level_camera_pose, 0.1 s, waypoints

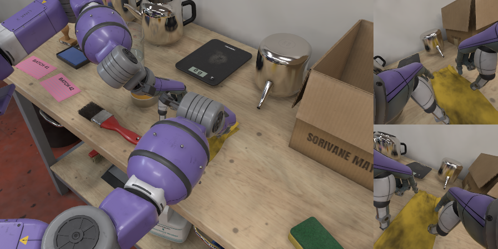R 43 610 581, -18 97 18, 66 -2 75, 23, tips 15 20 124, 15 73 125, 6 44 74, -10 40 66. L -26 611 641, 20 97 -16, -67 2 -74, 69, tips 15 10 123, 15 -105 124, 6 -43 75, -10 -40 66. Camera 1572, -1 70 71, 100 1 0
R511653395482597518566498575023t500500500i500500500m500500500r500500500 L493653410520597484433502426069t500500500i500500500m500500500r500500500

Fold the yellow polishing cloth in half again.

Rt500501500r501500500 L493653410520597484432502427056t500490502i500508502
